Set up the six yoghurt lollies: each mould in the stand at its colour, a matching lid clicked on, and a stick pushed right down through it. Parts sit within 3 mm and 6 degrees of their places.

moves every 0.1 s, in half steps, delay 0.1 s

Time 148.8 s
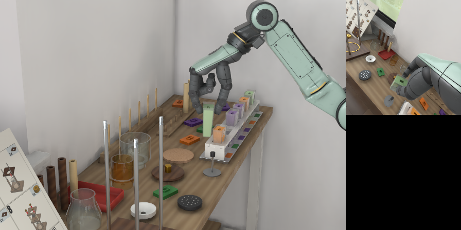C521 R522627588498599486400499509013t520533648i521575650m508554576r487551567e615630594

R525500574502514499500
R525502574502514499500
R527502573502514499500
R527500573502512499500
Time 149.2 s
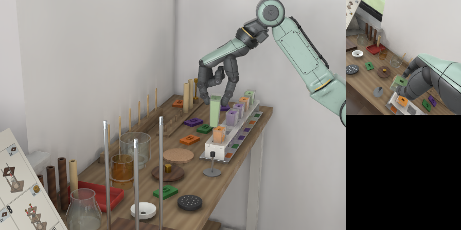C521 R528627604496599486402499519013t520533648i521575650m508554576r487551567e620631596

R527500573501512498500
R526500568501512498500
R521500558502512499500
R517502545502512499500
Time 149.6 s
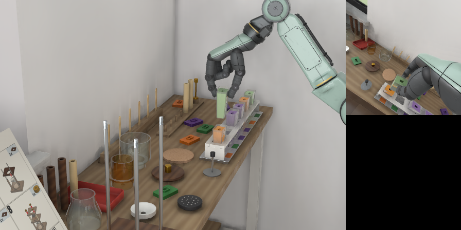C521 R534627622495599487404500530013t520533648i521575650m508554576r487551567e622631599

R514504533500510500500
R510508526500508500500
R509516523
R507524519502500499500
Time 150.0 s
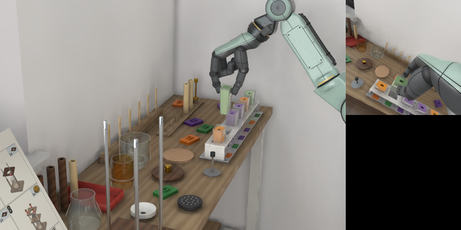C521 R537628629494599487407499536013t520533648i521575650m508554576r487551567e624631599

R504530515
R505538509
R503542503
R500536500
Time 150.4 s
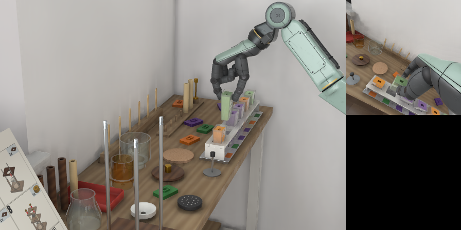C521 R538636633495599487407500536013t520533648i521575650m508554576r487551567e629631596

R500526500
R500514500
hold
hold
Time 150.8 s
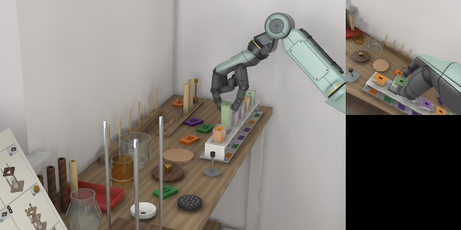C521 R538641632495599487407500536013t520533648i521575650m508554576r487551567e632632594

hold
R501502502
R501506502
R501510502
R501510502
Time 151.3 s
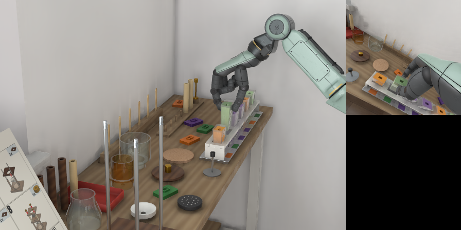C521 R538642633494599488407499536013t520533648i521575650m508554576r487551567e632632594

R501510502
R500510500
R500510500
R502510499
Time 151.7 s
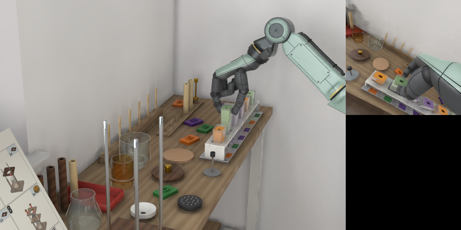C521 R538644633495599487407499536013t520533648i521575650m508554576r487551567e633632593

R502510499
R500510500
R500510500
R500510500
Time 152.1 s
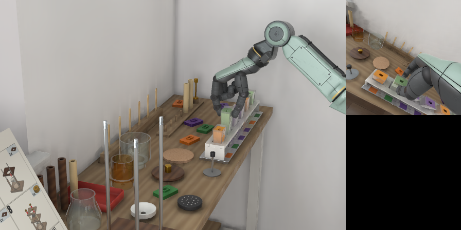C521 R538647633494599488407499536013t520533648i521575650m508554576r487551567e634632593

R500510500
R500510500
R500510500
R500508500
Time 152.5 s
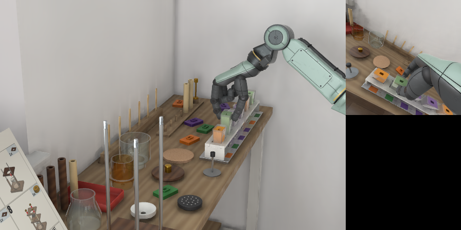C521 R538649633495599487407499536013t520533648i521575650m508554576r487551567e636632592

R500508500
R500510500
R500512500
R502510499
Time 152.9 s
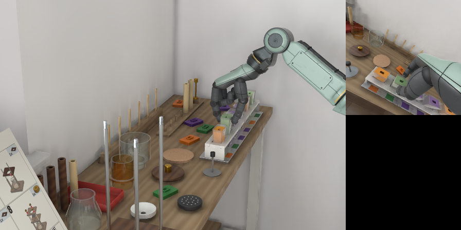C521 R538652633495599488407499536013t520533648i521575650m508554576r487551567e636632591

R502510499
R501510502
R500510500
R500508500
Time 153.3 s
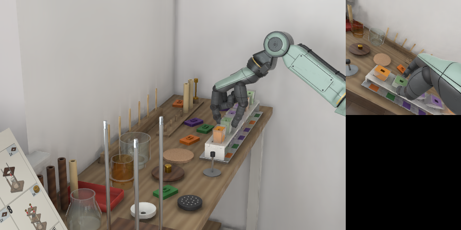C521 R538654633495599487407499536013t520533648i521575650m508554576r487551567e637631591

R500500500
hold
R500500500
hold
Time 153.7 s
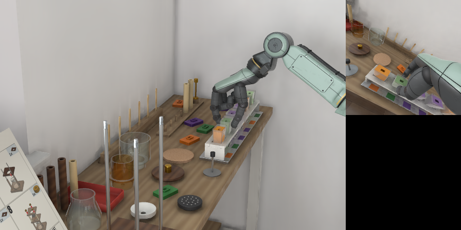C521 R538654633494599488407499536012t520533648i521575650m508554576r487551567e637631591

hold
hold
Ri501494499r500501500
Rt500503499i500497499
Rt500499500i500500499r500499500
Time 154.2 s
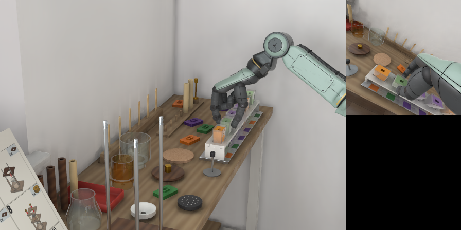C521 R538654633494599488407499536012t520533648i521576650m508554576r487551567e637631591

Ri500500499r500499500
Rt500499500i500501500
Rt500499500
Rt500498500i500502500
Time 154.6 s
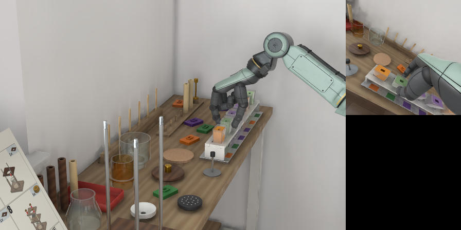C521 R538654633495599488407499536015t520532648i521577649m508554576r487550567e637631591

Rt500495500i499506500m500499502r500500502
Rt500494500i499508500m500501504r500499506
Rt500496500i499507500m500498509r500497507
Rm500498509r500498508
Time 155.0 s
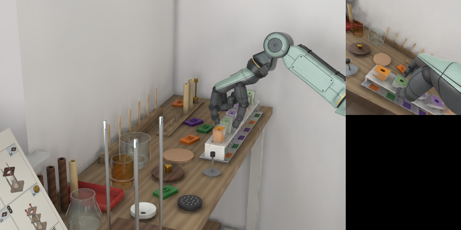C521 R538654633495599488407499536023t520527648i520584650m508554579r487550571e637631591

Rm500499508r500499506
Rm500500503r500501505
R500492500m499501502
R500482500m499500502
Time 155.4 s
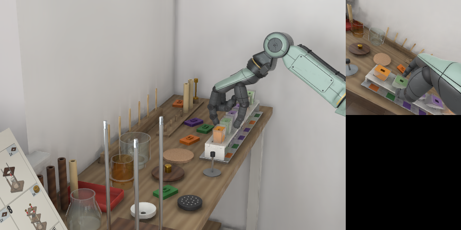C521 R538654633494599488407499536025t519526648i520587650m508552588r487548578e637631591

R500470500
R501460502m500500501
R499460502
R492464502
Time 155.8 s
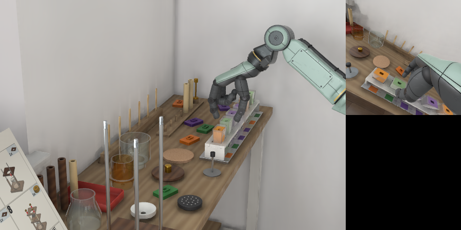C521 R538648633494599488407499536025t519526648i520587650m508552589r487549580e635632592

R488474503
R487482504501502498500
R483488505501508498500
R479492506504512499500
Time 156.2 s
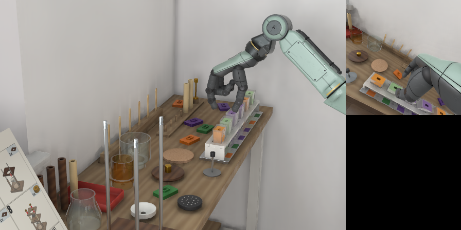C521 R536641634495599488407500538025t520526648i520587650m508552589r487549580e629631596

R472494510506514498500
R460498514505514496500
R451500516507516496500
R445500518509520495500
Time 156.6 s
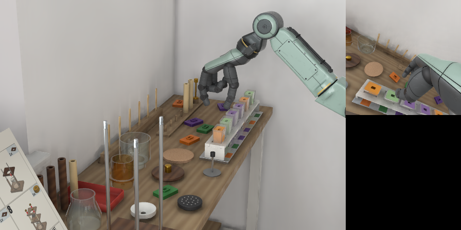C521 R528641637496600493412500547025t520526648i520587650m508552589r487549580e622631599

R450498514507520496500
R460498512505516496500
R471502508506512498500
R479504506506510498500
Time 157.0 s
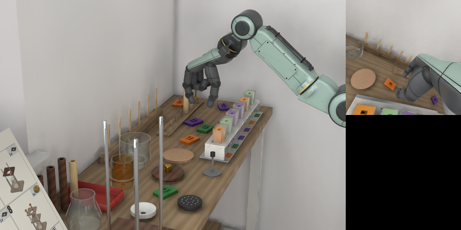C521 R519641640499600497419501558025t520526648i520587650m508552589r487549580e614629601

R485508506504508499500
R485512506
R487522504
R488530503
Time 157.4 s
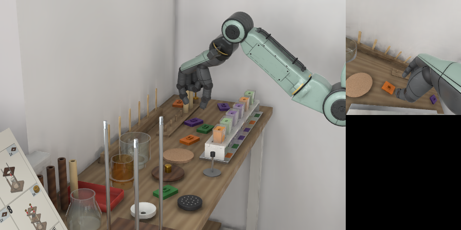C521 R514643641500600500422500563025t520526648i520587650m508552589r487549580e611629601

R494530502
R499524502
R501514502
hold
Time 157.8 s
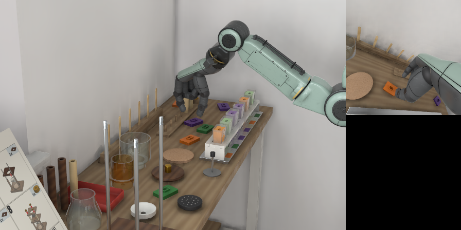C521 R513649642500600500422500563025t520526648i520587650m508552589r487549580e612629601

hold
hold
Rt500498501i500503501
Rt500488502i499513502
Rt500475502i499525502
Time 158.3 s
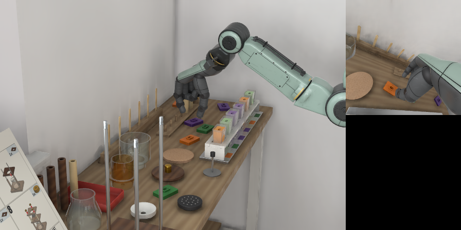C521 R513649642500600500422500563030t519522649i520591651m508552589r487549580e612629601

Rt500470499i500528499
Rt501476498i501524497
Rt500484497
hold
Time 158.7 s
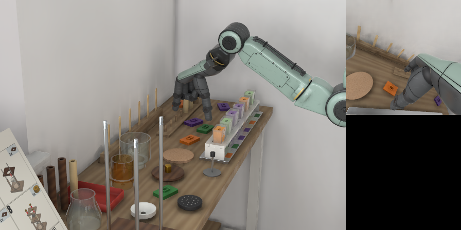C521 R513649642500600500422500563077t520491649i520621650m508552589r487549580e612629601

hold
hold
hold
R500506500t500505501i500498501
R499512498t500509501i500494501
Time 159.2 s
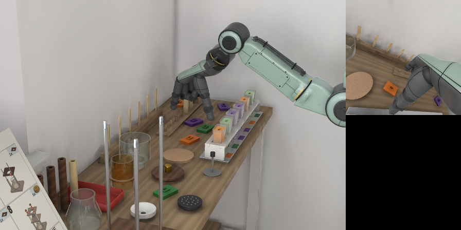C521 R513650642500600500422500563080t519488648i520623649m508552589r487549580e613629601

R499512498t500511501i500491501
R500512500t500511500i500490500
R500512500t500511500i500490500
R500512500502500499500t500511500i500490500
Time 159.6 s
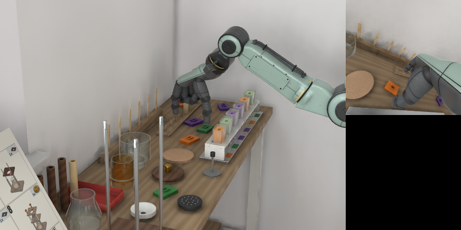C521 R513652642500600500422500563062t520501649i520612650m508552589r487549580e613629600

R500512500t500509498i499490497
R499512498t500510491i499489491
R499512498t501511484i501490486
R500512500t502510482i503491483
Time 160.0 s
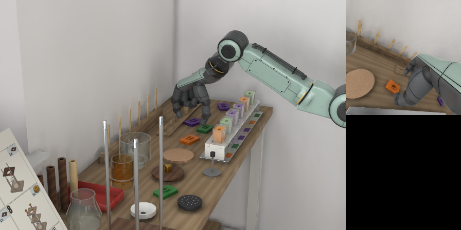C521 R513655642500600501422500563037t520517641i520595641m508552589r487549580e615630600

R500512500t502506488i503491489
R500514500t501506495i502491495
R500514500t500508498i501490499
R499512498t500510500i500495500
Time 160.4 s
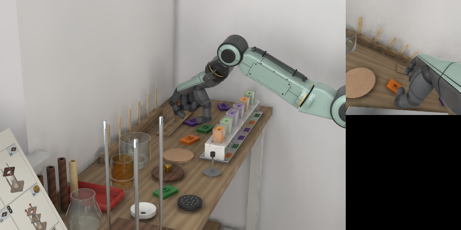C521 R513658642500600501422500563025t522525629i523585631m508552589r487549580e615630599

R499512498t500507500i500495500
R500512500t501505500i501496500
R500512500t500499500
R500510500t500500499i500498500
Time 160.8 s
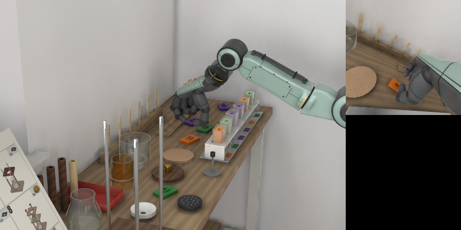C521 R513661641500600501422500563013t522534629i523578631m508552589r487549580e616630599

R500506500t500502500
Rt500500499i500499499
Rt501502499i501496499m500500498r500500498
Rt500502500i500499500m500501500r500499500
